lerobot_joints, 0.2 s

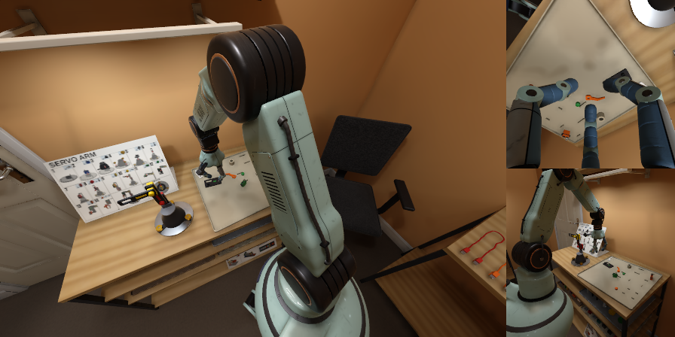R joints 11 21 108 2 44 -7, 452 -90 996, 1 0 -100, 100 -8 1, 39, tips 0 -28 146, 24 14 146, -24 14 147. Torso joints 302. Base. Head -48 48. Camera 23 152 1553, 45 -50 -74, -74 -67 0
{"j1.pos": 11.2, "j2.pos": 21.2, "j3.pos": 108.4, "j4.pos": 1.6, "j5.pos": 44.0, "j6.pos": -7.4, "grip.pos": 28, "thumb_x.pos": 0.0, "thumb_y.pos": -27.5, "thumb_z.pos": 146.4, "index_x.pos": 23.9, "index_y.pos": 13.8, "index_z.pos": 146.3, "middle_x.pos": -24.1, "middle_y.pos": 14.0, "middle_z.pos": 146.6, "t1.pos": 302.3, "forward.pos": 0.0, "left.pos": 0.0, "turn_left.pos": 0.0, "pan.pos": -48.1, "tilt.pos": 48.1}

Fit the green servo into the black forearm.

{"j1.pos": 15.8, "j2.pos": 25.0, "j3.pos": 108.2, "j4.pos": 1.9, "j5.pos": 40.7, "j6.pos": -15.3, "grip.pos": 28, "thumb_x.pos": 0.0, "thumb_y.pos": -27.7, "thumb_z.pos": 146.4, "index_x.pos": 24.3, "index_y.pos": 14.0, "index_z.pos": 146.4, "middle_x.pos": -24.4, "middle_y.pos": 14.3, "middle_z.pos": 146.7, "t1.pos": 302.3, "forward.pos": 0.0, "left.pos": 0.0, "turn_left.pos": 0.0, "pan.pos": -48.1, "tilt.pos": 48.1}
